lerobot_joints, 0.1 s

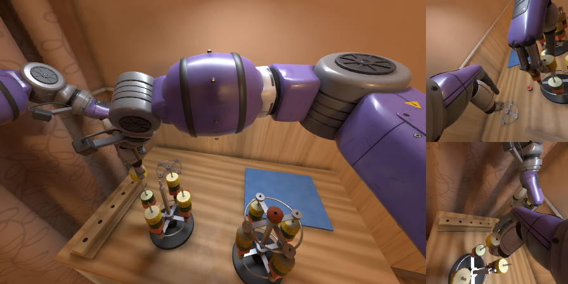R joints 115 3 -93 98 72 -63 57, 400 194 251, 0 0 -100, 71 71 0, 31, tips 15 24 124, 24 69 125, 7 70 125, -11 43 56. L joints -54 120 64 82 139 -57 -63, 524 261 261, 13 -10 -99, -36 92 -14, 10, tips 15 -29 124, 15 -65 125, 7 -43 74, -10 -40 66. Torso joints 518. Base. Camera 116 0 532, 82 0 -57, 0 -100 0
{"right_j1.pos": 115.4, "right_j2.pos": 2.8, "right_j3.pos": -93.1, "right_j4.pos": 97.5, "right_j5.pos": 72.1, "right_j6.pos": -63.4, "right_j7.pos": 57.4, "right_grip.pos": 32, "right_thumb_x.pos": 15.0, "right_thumb_y.pos": 23.9, "right_thumb_z.pos": 124.3, "right_index_x.pos": 23.8, "right_index_y.pos": 69.3, "right_index_z.pos": 124.8, "right_middle_x.pos": 6.7, "right_middle_y.pos": 70.2, "right_middle_z.pos": 125.2, "right_ring_x.pos": -10.8, "right_ring_y.pos": 42.7, "right_ring_z.pos": 55.8, "left_j1.pos": -54.3, "left_j2.pos": 120.3, "left_j3.pos": 64.2, "left_j4.pos": 81.6, "left_j5.pos": 138.6, "left_j6.pos": -56.5, "left_j7.pos": -63.4, "left_grip.pos": 10, "left_thumb_x.pos": 15.0, "left_thumb_y.pos": -29.4, "left_thumb_z.pos": 124.3, "left_index_x.pos": 15.2, "left_index_y.pos": -64.7, "left_index_z.pos": 125.5, "left_middle_x.pos": 6.5, "left_middle_y.pos": -43.3, "left_middle_z.pos": 74.0, "left_ring_x.pos": -9.8, "left_ring_y.pos": -40.3, "left_ring_z.pos": 66.1, "t1.pos": 518.4, "forward.pos": 0.0, "left.pos": 0.0, "turn_left.pos": 0.0}

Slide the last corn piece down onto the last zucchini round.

{"right_j1.pos": 115.6, "right_j2.pos": 2.9, "right_j3.pos": -93.4, "right_j4.pos": 97.9, "right_j5.pos": 72.2, "right_j6.pos": -63.2, "right_j7.pos": 57.7, "right_grip.pos": 17, "right_thumb_x.pos": 15.9, "right_thumb_y.pos": 33.8, "right_thumb_z.pos": 122.3, "right_index_x.pos": 22.8, "right_index_y.pos": 66.4, "right_index_z.pos": 124.4, "right_middle_x.pos": 6.6, "right_middle_y.pos": 64.6, "right_middle_z.pos": 123.5, "right_ring_x.pos": -10.8, "right_ring_y.pos": 42.7, "right_ring_z.pos": 55.7, "left_j1.pos": -54.3, "left_j2.pos": 120.3, "left_j3.pos": 64.2, "left_j4.pos": 81.6, "left_j5.pos": 138.6, "left_j6.pos": -56.5, "left_j7.pos": -63.4, "left_grip.pos": 10, "left_thumb_x.pos": 15.1, "left_thumb_y.pos": -28.6, "left_thumb_z.pos": 125.0, "left_index_x.pos": 15.2, "left_index_y.pos": -64.8, "left_index_z.pos": 125.1, "left_middle_x.pos": 6.5, "left_middle_y.pos": -43.4, "left_middle_z.pos": 74.2, "left_ring_x.pos": -9.9, "left_ring_y.pos": -40.3, "left_ring_z.pos": 65.5, "t1.pos": 518.6, "forward.pos": 0.0, "left.pos": 0.0, "turn_left.pos": 0.0}
